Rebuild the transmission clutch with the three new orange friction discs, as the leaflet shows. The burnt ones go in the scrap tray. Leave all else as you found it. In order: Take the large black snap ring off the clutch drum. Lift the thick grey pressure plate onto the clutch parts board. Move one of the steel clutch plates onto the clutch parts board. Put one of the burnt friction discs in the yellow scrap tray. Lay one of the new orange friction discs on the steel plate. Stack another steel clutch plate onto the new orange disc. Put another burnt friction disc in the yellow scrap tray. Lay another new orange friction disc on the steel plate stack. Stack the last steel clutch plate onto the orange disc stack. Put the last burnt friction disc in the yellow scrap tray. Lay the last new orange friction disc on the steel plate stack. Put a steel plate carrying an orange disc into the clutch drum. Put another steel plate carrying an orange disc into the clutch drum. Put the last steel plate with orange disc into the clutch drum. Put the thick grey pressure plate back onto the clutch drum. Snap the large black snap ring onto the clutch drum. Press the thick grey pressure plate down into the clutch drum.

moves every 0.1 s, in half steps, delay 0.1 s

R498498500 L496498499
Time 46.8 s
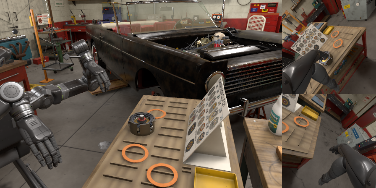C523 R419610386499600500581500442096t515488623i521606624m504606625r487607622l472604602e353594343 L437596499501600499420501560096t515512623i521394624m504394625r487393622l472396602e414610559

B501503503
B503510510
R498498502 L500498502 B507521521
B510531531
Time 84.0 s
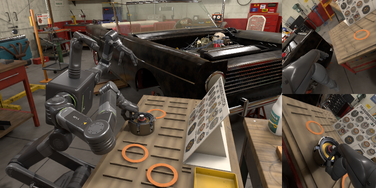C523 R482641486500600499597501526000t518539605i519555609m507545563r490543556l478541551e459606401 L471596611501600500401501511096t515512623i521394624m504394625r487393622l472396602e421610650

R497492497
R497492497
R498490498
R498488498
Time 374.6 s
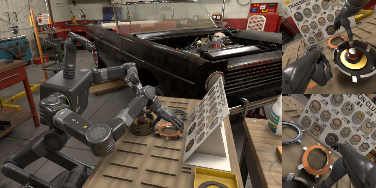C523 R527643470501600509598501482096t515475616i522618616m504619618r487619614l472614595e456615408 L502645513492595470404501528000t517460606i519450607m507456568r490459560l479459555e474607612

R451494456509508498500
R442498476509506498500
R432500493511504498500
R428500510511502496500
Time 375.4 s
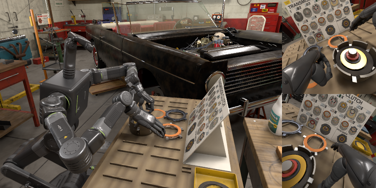C523 R505642463506597522597499474096t515475616i522618616m504619618r487619614l472614595e438618392 L502645513492595470404501528000t517460606i519450607m507456568r490459560l479459555e474607612

R440502519509502498500
R456500514506502499500
R471500510504500501500
hold
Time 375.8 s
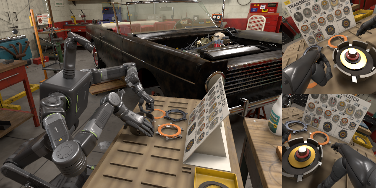C523 R491642467509596528596499473096t515475616i522618616m504619618r487619614l472614595e434619389 L502645513492595470404501528000t517460606i519450607m507456568r490459560l479459555e474607612

R496498501
hold
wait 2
Rt500501500i499499501m500499500
Rt500503502i498497503m500483503r500491503l499501499
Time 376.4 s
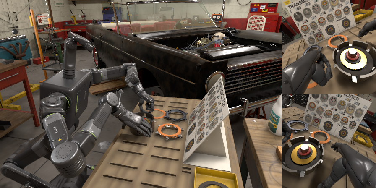C523 R490643468508595529596500473096t515475616i522618616m504619618r487619614l472614595e433619389 L502645513492595471404501528000t517460606i519450607m507456568r490459560l479459555e475607612

Rt501507504i496492505m500447492r500458503l501480510
Rt501510506i495490506m502433469r502428477l504444506
Rt503509505i496491504m503450456r503438456l507429478
Rt500506503m502479471r503469453l505452455
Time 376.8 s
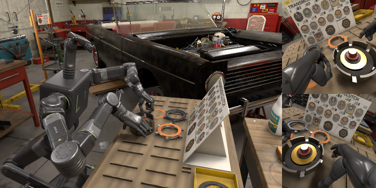C523 R490643468508595529596500473091t516482620i517611621m504565608r487571614l473587607e433619389 L502645513492595471404501528000t517460606i519450607m507456568r490459560l479459555e475607612

Rt498503501m500496489r501493478l503484461
Rm500499494r500499494l501499485
Rr500500498
Rr500500498l500500498
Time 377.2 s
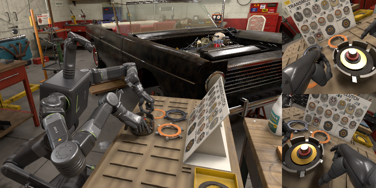C523 R490643468508595529596500473072t515488623i515606623m506544578r490540570l479539562e433619389 L502645513492595471404501528000t517460606i519450607m507456568r490459560l479459555e475607612

R498498502t500503501i500490502r500500496 Lt501496498i501504498r500500501
Rt500509501i499484501 Lt502489494i502509494r499500500
R498500502t500512501i500483495 L498500502t503483489i503515489m500500498r500499499l500500499
R498504502502500498500t500512500i500486488 Lt504480486i504517486m500500497r500499497l500500498
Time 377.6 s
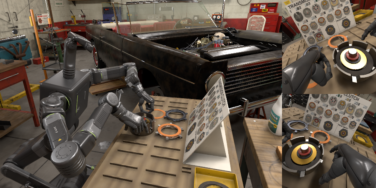C523 R490643468508595529596500473063t515492624i515596625m506544574r490540567l479539560e433619389 L502645513492595471404501528000t517460606i520450607m507456568r490459561l479459555e474607612

R497506503t500509497i501488484 L498502502498500500500
R497508503t500510491i501490489 L500502500t503483488i503515488m500499498r500499498l500499498
R497508503t501512483i502490495 L498502500498500502500m500499498r500499498
R500508502502502500500t500510486i501491499 L498502500
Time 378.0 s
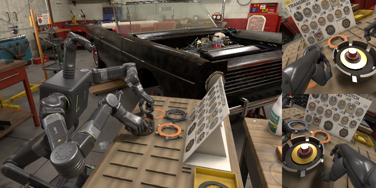C523 R489644468509595530596500473038t515507621i516576609m506544574r490540566l478539560e432620389 L502646513493595470404502528000t517459606i520450607m507456565r490458558l479459553e474607613

R500506502t501510491i502488500 L498502500
R498506502t501510497i501488500 L498502500498500500500
R497506503t502511499i501493500 L496504499
R497508503502500498500t501509500i500495500
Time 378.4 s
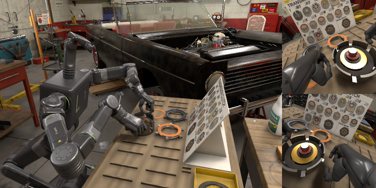C523 R490646468509595531596500472017t517521607i518563608m506544574r490540566l478539560e432621389 L502647512492595469404501528000t517459606i520450607m507455564r490457556l479458552e474608613

R499508504t500507500 L498502500
R499508504t500508500 L498502500498502500500
R499504504t500502500i500498499 L498502500
R498504502t500502497i501493496m500500499r500500498l500500498 L498500502498500502500
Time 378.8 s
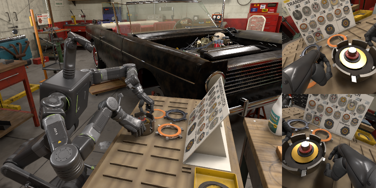C523 R490648469509594532596500472005t517531607i518558608m506544574r490540566l478539560e432622389 L502647512492595468404501528000t517459606i520450607m507455564r490457556l479458552e474609613

R498502502t500499500i500499500m500500501r501500500l501500500
Rt500502500i500500501m500500501r500500501
Rt501506498i501496498m500500499r500500499l500500499 L498498500
Rt500502500i500501500m500501500r499500500l499500500
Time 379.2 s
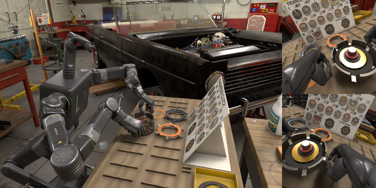C523 R489649469509594532596500472001t517533606i519555607m506543574r490540566l479539559e432622389 L502648512491594467404501529000t517459606i520450607m507455564r490457556l479458552e474609613

Rt500501501m500500501l500500501
Ri499504502m500500501r500500501l501500501
Rl501500500
hold
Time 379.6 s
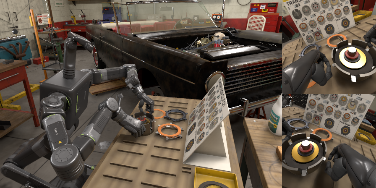C523 R489649469509594532596500472000t518536606i519557608m506544575r490540566l479539560e432622389 L502648512491594467404501529000t517459606i520450607m507455564r490457556l479458552e474609613

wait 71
R500500502t500502500i500498500 L498500500
R500502502t500505500i501495500 L498502500t503486491i503512491l500500499
R500502502 L496504499t502490494i502509494
R499502504t500504500i500496500 L496504499t502492495i502507495
R499502504t500500499i500498499 L497502497t501494496i501505496
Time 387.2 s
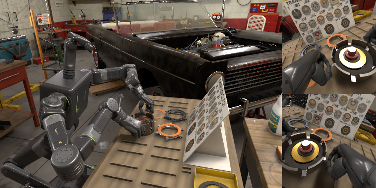C523 R490649469509594532596500472000t518540607i519553608m506544574r490540566l479539560e432623389 L502649512491594467404501529000t517459606i519450607m507455564r490457556l478458551e474610613

R499502504t500502498i500497498m500500497r500500498l500500498 L497502497t501495497i501504497
R499500506r500500497l500500497 L497500497i501504498
R499498506m500500497r500500497 L495500497t501496498i501503498
R499498506m500500497r500500497l500501498 L497498495t501497498
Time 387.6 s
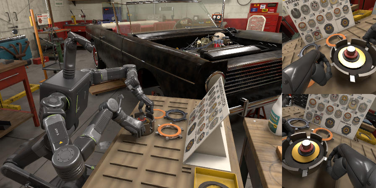C523 R490650470509594532596500472000t517540606i519552608m506544572r490540564l479539558e432623389 L502649511491594467404501529000t517459606i520450607m507455564r490457556l478458551e474610612

R501498506m500500497r500501498l500501498 L497498495m500500501r500500501l500500501
R501498506r500501498 L497496495i500502499
R501496506 L497496495t501498499m500500502r500501502l500501502
L497496495m500501502
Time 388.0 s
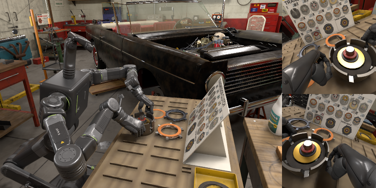C523 R490650471509594532596500472000t517541606i519552608m507544569r490541561l479540555e433623390 L501650510491594467404501529000t517459606i520450607m507455564r490457557l478458552e475610612

L497498495r500501502
R499496504 Lm500500502l501500501
hold
Lr500500501l500500501
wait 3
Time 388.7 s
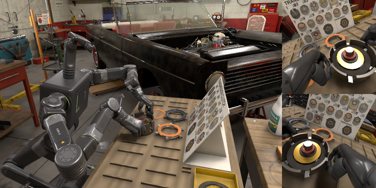C523 R490650471509594532596500472000t517541606i519551607m507544569r490541561l479540555e434623390 L501649510491594467404501529000t517459606i520450607m507456568r490458560l479459554e475610611

L497496497
R499494504 L497494497
R499492506 L497492497
R499490506 L497492497
R499490506 L497490497
R497490505 L497488497
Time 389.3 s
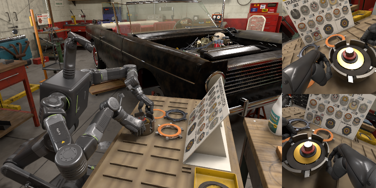C523 R490649471509594532596500472000t517541606i519551607m507544569r490541561l479540555e434623390 L501649510491594467404501529000t517459606i520450607m507456568r490458560l479459554e475610611

R497488503 L497488497
R499488504 L497488497
R499488504 L497488497
R499490504 L497490497
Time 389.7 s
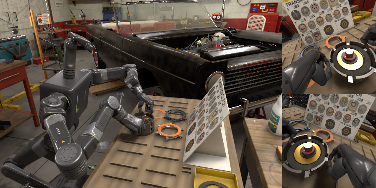C523 R490648471509594532596500472000t517541606i519551607m507544569r490541561l479540555e434622390 L501647510491594467404501529000t517459606i520450607m507456568r490458560l479459554e475609611

R499490504 L497492497
hold
hold
hold
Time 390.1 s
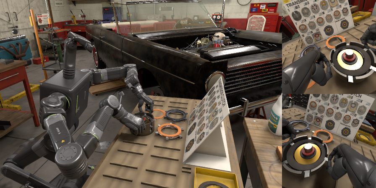C523 R490647471509594532596500472000t517541606i519551607m507544569r490541561l479540555e435622391 L501646510491594467404501528000t517459606i520450607m507456568r490458560l479459554e475609611

R497496503 L497494497
R497494503 L497492497
R497490505500500498500 L497490497500500498500
R497486505 L497488497
R497484503500498498500 L497484497498502498500
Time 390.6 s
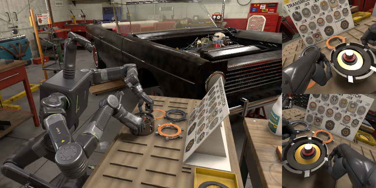C523 R490646472510594532596500472000t517541606i519551607m507544569r490541561l479540555e435622391 L501645510492594467404501528000t517459606i520450607m507456568r490458560l479459554e475608611

R497480503498498498500 L497480497498502498500e500486500
R499478504 L497478497499500496500
R499476504499500496500 L497476497499500496500
R499476504 L497476497
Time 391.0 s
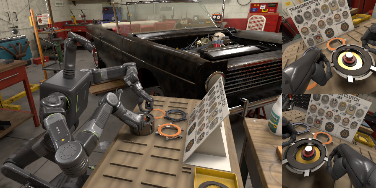C523 R490643471511594532596498472000t517541606i519551607m507544569r490541561l479540555e435620391 L501642510493594467404503528000t517459606i520450607m507456568r490458560l479459554e475606611

R499474506499500496500 L497474497498502498500
R501474504 L498476498499500496500
R503476503 L500476498
R510480500498498498500 L506480493
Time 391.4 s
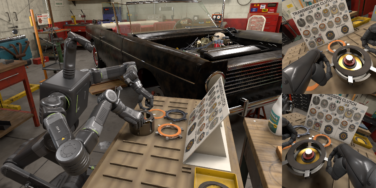C523 R491638471513594531596496472000t517541606i519551607m507544569r490541561l479540555e436619391 L502638510495594466404505528000t517459606i520450607m507456568r490458560l479459554e475605611

R517486498 L514484491500502498500
R526490496500500498500 L525490487
R532492493500500498500 L534492487
R539494492 L536494486
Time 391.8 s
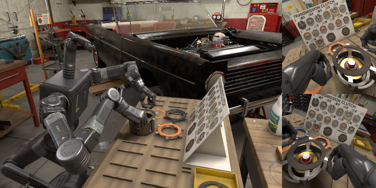C523 R494636470514594531596495472000t517541606i519551607m507544569r490541561l479540555e437618391 L505636509496594466404506529000t517459606i520450607m507456568r490458560l479459554e476604610

R541496491 L537494484
R542496489 L537496484e509496479
R541494491 L539496484
R541494491 L539496484
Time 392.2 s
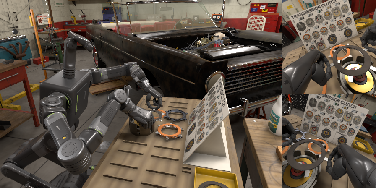C523 R503636467514594531596495472000t517541606i519551607m507544569r490541561l479540555e438618392 L514636506495594466404506529000t517459606i520450607m507456568r490458560l479459554e478604606

R539500492 L539498484
R541500491 L539498482
R541500491 L537498482
R541500491 L537500482
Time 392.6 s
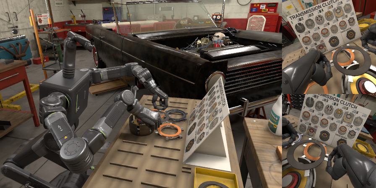C523 R511636465514594531596495472000t517541606i519551607m507544569r490541561l479540555e439618393 L522636503495594467404506529000t517459606i520450607m507456568r490458560l479459554e479604602

R541500493 L537502484
R541502493 L537504484e510500474
R538504494 L536504486
R534508495 L532506487
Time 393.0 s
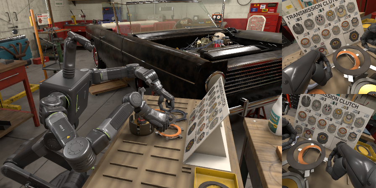C523 R520638462514594531596495472000t517541606i519551607m507544569r490541561l479540555e441618395 L531637500495594466404506529000t517459606i520450607m507456568r490458560l479459554e481604597

R527510498 L525510487
R518516500 L517516489
R512520503 L508522492
R505526505 L501526494
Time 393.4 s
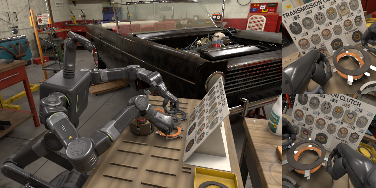C523 R526641460514594531596495472000t517541606i519551607m507544569r490541561l479540555e443620396 L537640499495594467404506529000t517459606i520450607m507456568r490458560l479459554e483606593

R501528506 L497530495
R498530508 L495532497
R498530508 L495530497
R499528506 L495526495
